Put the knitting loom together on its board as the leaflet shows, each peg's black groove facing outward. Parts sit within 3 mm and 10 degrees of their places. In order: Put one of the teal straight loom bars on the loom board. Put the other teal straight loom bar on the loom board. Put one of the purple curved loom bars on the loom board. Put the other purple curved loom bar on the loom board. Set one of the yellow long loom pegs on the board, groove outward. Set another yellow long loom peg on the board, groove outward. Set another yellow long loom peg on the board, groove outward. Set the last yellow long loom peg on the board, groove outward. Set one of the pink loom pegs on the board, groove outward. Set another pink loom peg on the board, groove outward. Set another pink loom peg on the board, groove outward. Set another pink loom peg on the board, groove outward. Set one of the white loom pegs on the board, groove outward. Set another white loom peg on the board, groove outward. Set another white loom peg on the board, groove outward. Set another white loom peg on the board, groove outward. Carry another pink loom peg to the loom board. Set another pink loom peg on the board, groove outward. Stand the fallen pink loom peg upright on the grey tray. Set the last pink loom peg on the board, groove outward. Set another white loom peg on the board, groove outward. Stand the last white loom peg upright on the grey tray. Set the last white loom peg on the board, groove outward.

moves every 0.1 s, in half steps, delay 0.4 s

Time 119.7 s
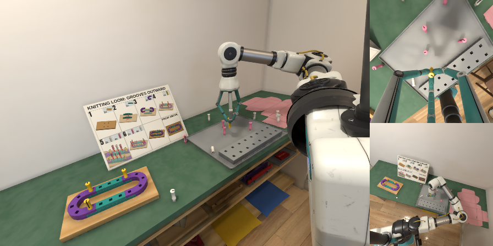C526 R534590421501600500578499437007t500489699i509505699m492505699e614544433

R376498403498518501500e350462505
R376496403500518500500e357440495
R378496404500518500500e358446483
R378496401500518500500e355452470
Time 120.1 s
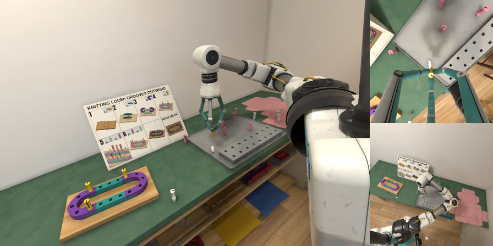C526 R513590405502600499571498429007t500489699i509505699m492505699e582549441

R379498403500518503500e363458461
R379498403500518503500e365466451
R378498404500518503500
R376498403500518500500
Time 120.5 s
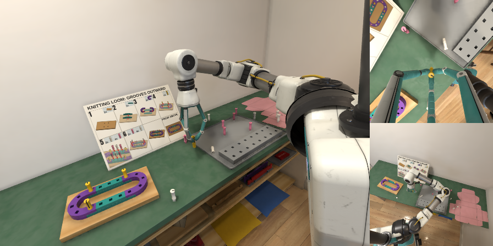C526 R491589388502600499563498422007t500489699i509505699m492505699e554539438

R376498403500518500500
R379498403501518502500
R383500405500518503500
R393506413500516503500
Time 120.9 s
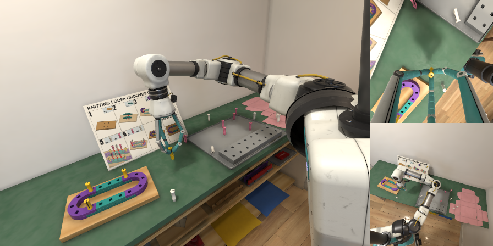C526 R469589372503600499554498416007t500489699i509505699m492505699e529534428

R422522438500512503500
R455534462
R481528484
R495514494
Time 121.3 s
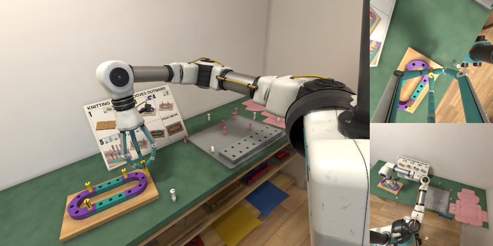C526 R448590356503600499544498410007t500489699i509505699m492505699e509532413

hold
hold
hold
hold
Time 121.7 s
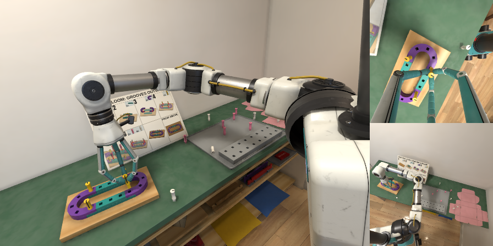C526 R439595349503600499541498409007t500489699i509505699m492505699e504535408

Ri491493496m510495496
hold
R503498497
hold
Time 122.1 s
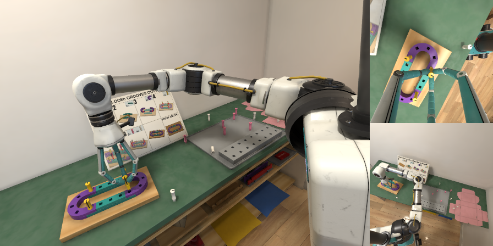C526 R439595349502600499541498409007t500489699i509505699m492505699e504535408

hold
hold
R500500497
R500504497500498500500
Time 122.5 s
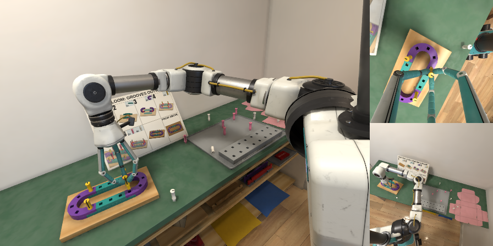C526 R439595349502600499541498409007t500489699i509505699m492505699e504535408

R500508497501494502500
R500510497501492502500
R500512497
R500512494501496502500
R502512496
R502512496
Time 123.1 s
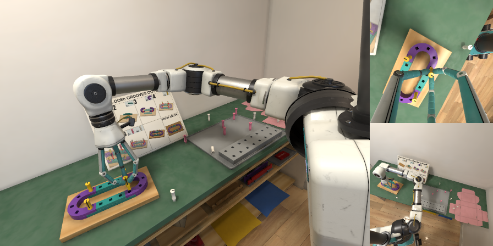C526 R439596349502600499543498409007t500489699i509505699m492505699e504535408

R502514499i490493496m509493496
R500498497
hold
hold
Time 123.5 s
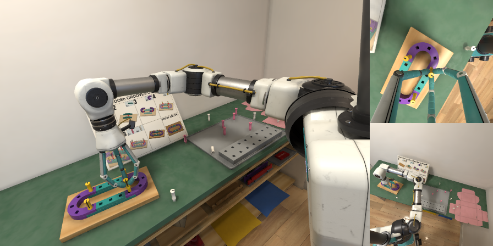C526 R439598349501600499545499411007t500489699i509505699m492505699e504536408

R502498499
hold
hold
R502492499
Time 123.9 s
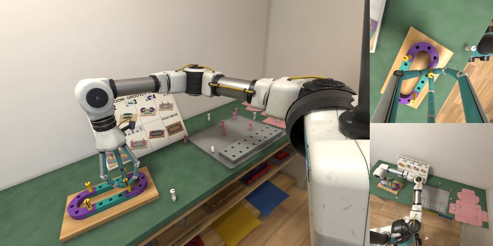C526 R439598349501600500545499411007t500489699i509504698m492504698e504536408

R500486497
R500486497
hold
hold
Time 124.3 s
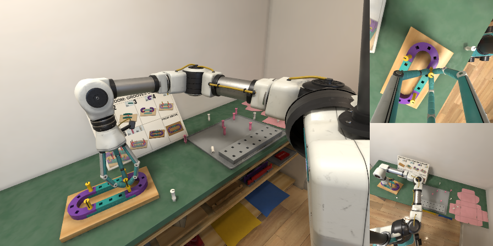C526 R439598349501600500545499411007t500489699i509504698m492504698e504536408

hold
hold
R503502497498502504500
R503506497496502508500
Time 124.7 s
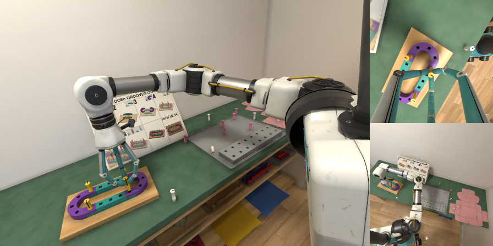C526 R439596349501600500545499411007t500489699i509504699m492504698e504535408

R503510497496502508500
R500512497
R500512497
R500512497
R502512496
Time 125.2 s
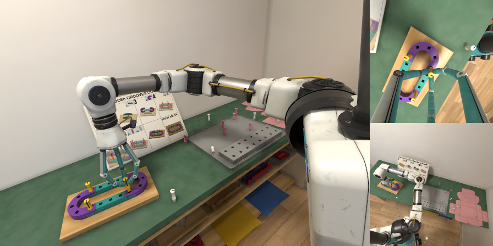C526 R439597349498600498544499410007t500489699i509504699m492504698e506536410

R502512496
R500512497
R500512497
R500510497
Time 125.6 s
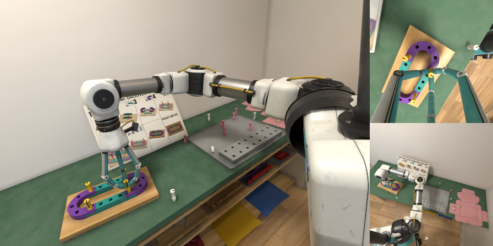C526 R439600349497600498544499410007t500489699i509504699m492504698e506538411

hold
hold
hold
Rt500505498i493496497m506496497
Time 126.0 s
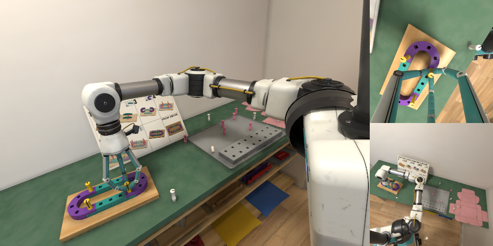C526 R439602349497600498544499410007t500489699i509504699m492504698e506539411

Rt500501499i498499499m502499499
Rt500499500i501500500m499500500
Rt500499500i501501500m499501500
Rt500498500i502501500m498501500
Rt500498500i502501500m498501500
Rt500497500i502501500m498501500
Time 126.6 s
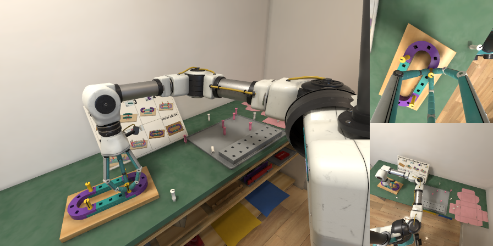C526 R439602349497600498544499410011t500487699i511505699m491505699e506539411

Ri503502500m496502500
R502492499t500498501m496502501
R503470500i502502501m497502501
R509448511t500497501i503502501m496503501
R526440541500502500500
R547450578t500498500
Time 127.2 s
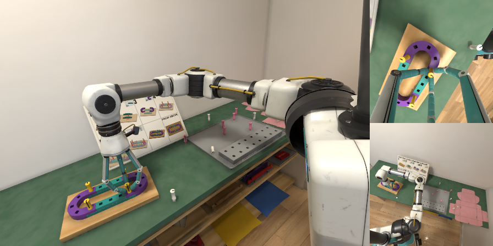C526 R439602349497600498544499410019t500483699i514507699m486507699e506539411

R566470612502504499500i501501500
R575484630502504499500
R580494636502504499500
R582496638500504497500
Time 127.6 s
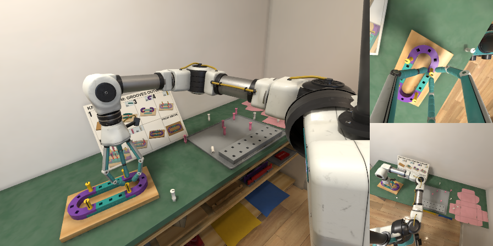C526 R443594355497600498543499410026t500481700i517509700m483510700e511535415

R582498638502504496500
R580498636502504496500e619506552
R580498636503504497500
R579498637503506497500
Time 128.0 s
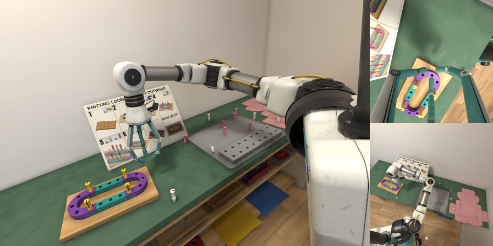C526 R456592379497600498541500409027t500480700i517510700m483510700e531536429

R580498639
R579500635502506496500
R574510626
R563524606503504497500
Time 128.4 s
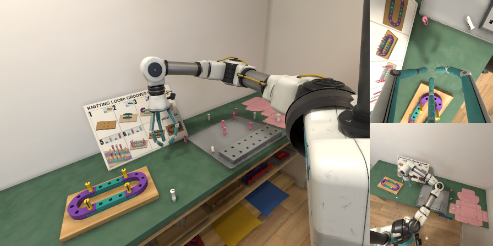C526 R470592403498600499538500408027t500480700i517510700m483510700e552538437

R542542569
R520548533
R506536508
hold
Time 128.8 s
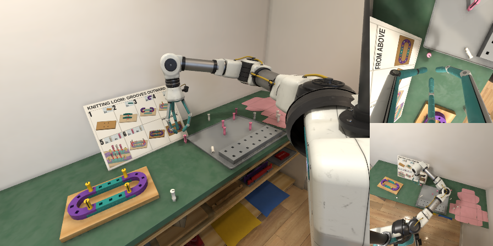C526 R483594426499600499536499407027t500480700i517510700m483510700e570540440

hold
hold
hold
R497512497
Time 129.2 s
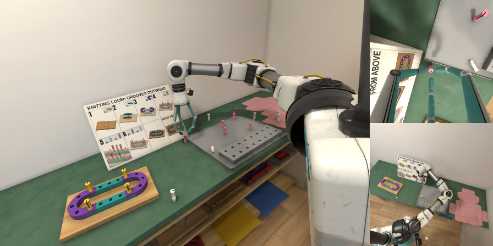C526 R486601431500600500535500407027t500480700i517510700m483510700e573543441

R496526498e500504500
R496536498
R499534498t500503500i497498500m503498500
R500522497t500506500i492496500m505497500
R503512497i495497500m505497500
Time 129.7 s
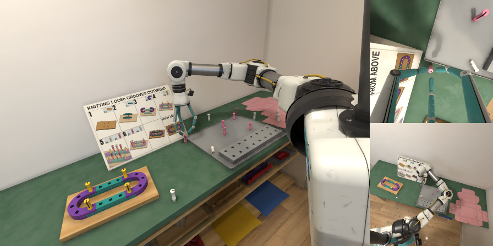C526 R486601431500600500535500406027t500480700i517510700m483510700e573543441

Rt500506500i495497500m505497500
R500500497t500501500i499499500m501499500
R500500497t500505499i493496498m506496498
Rt500503500i498499500m503499500
